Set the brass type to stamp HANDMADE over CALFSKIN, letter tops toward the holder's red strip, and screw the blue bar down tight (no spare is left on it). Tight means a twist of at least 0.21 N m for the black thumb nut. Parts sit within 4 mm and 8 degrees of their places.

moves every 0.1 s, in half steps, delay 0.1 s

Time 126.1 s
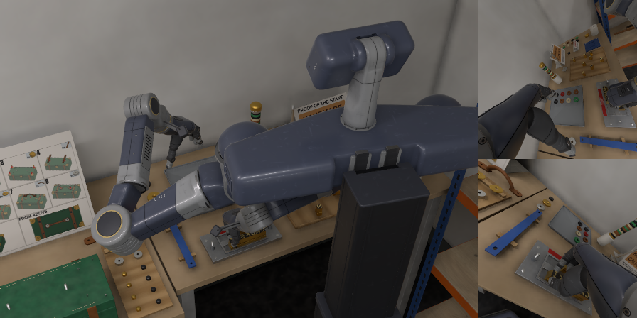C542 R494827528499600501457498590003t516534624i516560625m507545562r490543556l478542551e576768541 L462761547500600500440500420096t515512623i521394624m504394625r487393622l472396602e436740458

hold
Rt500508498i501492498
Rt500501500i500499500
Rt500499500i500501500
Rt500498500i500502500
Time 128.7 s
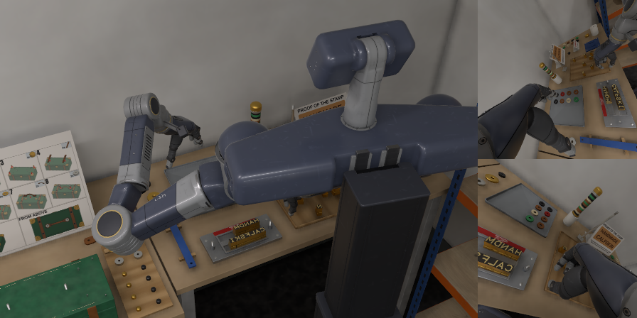C542 R538816552499600500471500596010t515529625i515565626m506543574r490540566l478539559e619768549 L462761547500600500440500420096t515512623i521394624m504394625r487393622l472396602e436740458

R592504546500508500500e592458499
R581506540500508500500e576458496
R565510532
R547518523499504497500
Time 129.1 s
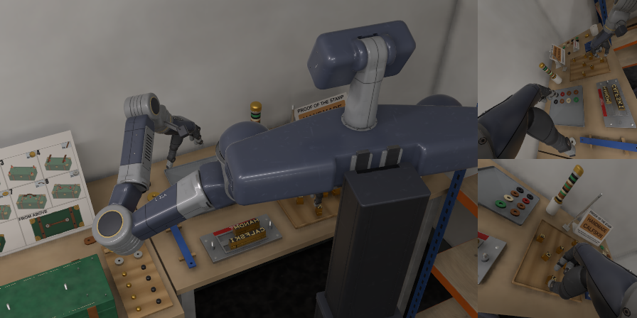C542 R556817562499600500477499597010t515529625i515565626m506543574r490540566l478539559e639759549 L462761548500600500440500420096t515512623i521394624m504394625r487393622l472396602e436740458

R523526513
R508524503
R501512498
hold
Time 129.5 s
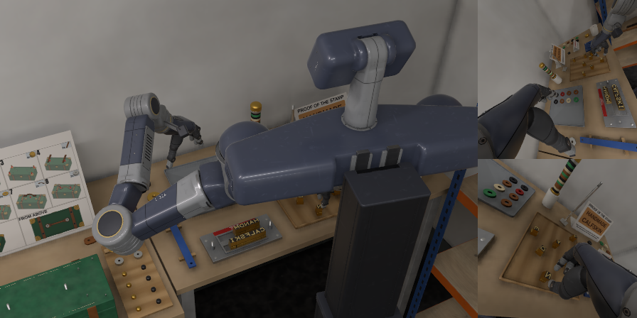C542 R561822565500600500478500598010t515529625i515565626m506543574r490540566l478539559e644756548 L462761548500600500440500420096t515512623i521394624m504394625r487393622l472396602e436740458

hold
R497508501502500501500
R495516502502502501500
R496524501
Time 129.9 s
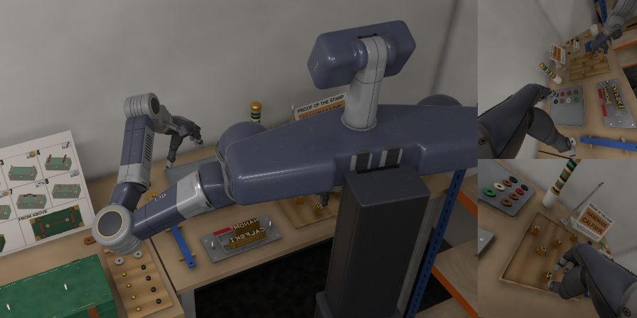C542 R560823565500600501478500598010t515529625i515565626m506543574r490540566l478539559e644757547 L462761547500600500440500420096t515512623i521394624m504394625r487393622l472396602e436740458

R498526499
R501522498
R503514499
R503506499
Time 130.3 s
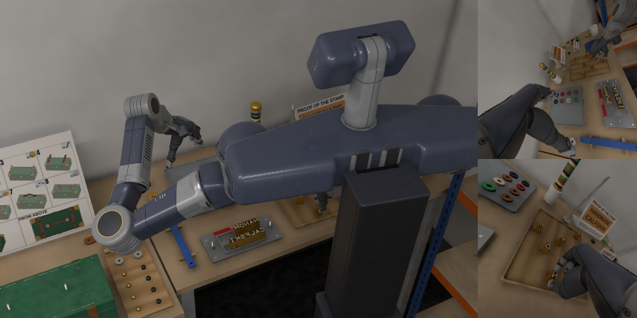C542 R560828565500600501479500598010t515529625i515565626m506543574r490540566l478539559e642759546 L462761548500600500440500420096t515512623i521394624m504394625r487393622l472396602e436740458

R503502499
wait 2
Rt500505500i500495500
Rt500506500i500494500
Rt500506500i500494500
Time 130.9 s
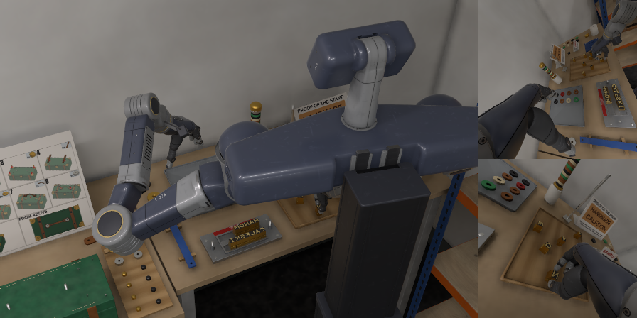C542 R560829565500600501479500598009t515530625i515564626m506543574r490540566l478539559e642759546 L462761548500600500440500420096t515512623i521394624m504394625r487393622l472396602e436740458

Rt500502499
Rt500506498i501493498r500500499
Rt501512496i502488496m500500497r500500497l501500497
Rt502516495i503485494
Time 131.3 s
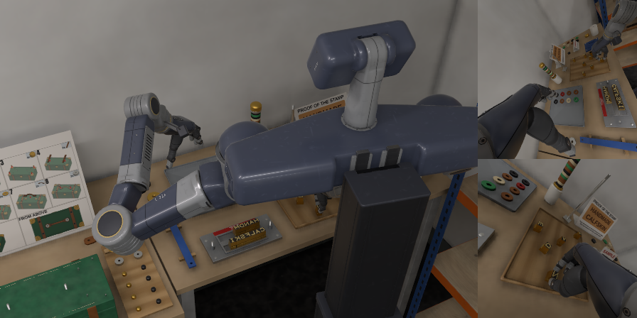C542 R560829565500600501479500598004t515532625i515560626m506543574r490540566l478539559e642759546 L462761547500600500440500420096t515512623i521394624m504394625r487393622l472396602e436740458

Rm500500497r500500497
R501494498t501516495i502486495m500500497r500500497l501501498
R501474498t502516495m500500497l501501498
R499454497m500500497r500500497l500500498e504486512
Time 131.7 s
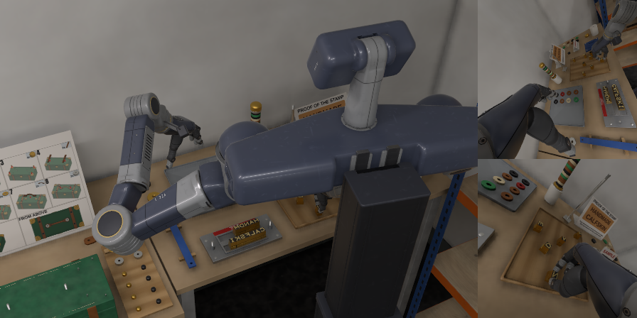C542 R560828565500600500479500598003t515533624i516559625m506543571r490540562l479539556e642759546 L462761548500600500440500420096t515512623i521394624m504394625r487393622l472396602e436740458

R483444488m500500497r500500497l500500498e488494517
R460442475499496502500
R429458460497494501500m500500497r500501497l500501498
R408478448500492500500e403546510
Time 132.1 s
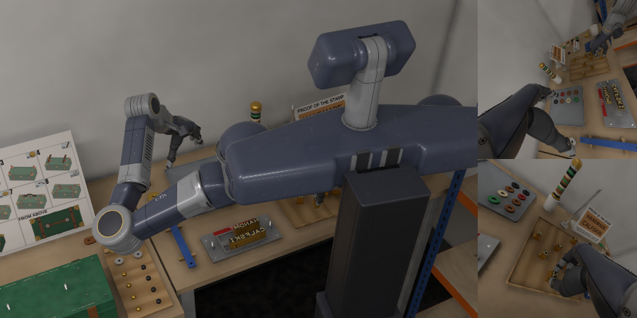C542 R555817563499600500478500598003t515534624i516559626m506544567r490540559l479540554e640759549 L462761548500600500440500420096t515512623i521394624m504394625r487393622l472396602e436740458

R398490440501490498500m500500497l500501498e390544505
R396492441500488500500e388536498
R398492442500488500500m500501498r500501499l500501499e390526492
R400494441501488503500e390516492
